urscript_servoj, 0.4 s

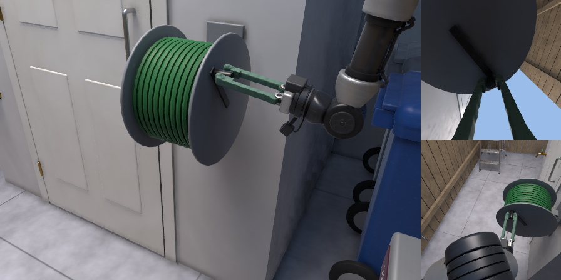R joints 61 51 9 125 -57 -91 -15, 534 -313 1027, 99 3 15, 1 97 -26, 21. Torso joints 180. Camera 225 338 1253, 41 -78 -47, -88 -48 2
servoj([1.0623, 0.8848, 0.1624, 2.1790, -0.9924, -1.5882, -0.2664])
rq_move(198)
set_torso([0.180])

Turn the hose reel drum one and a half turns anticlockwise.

servoj([0.9121, 1.0405, 0.0428, 2.1714, -0.9992, -1.7058, -0.8539])
rq_move(214)
set_torso([0.179])
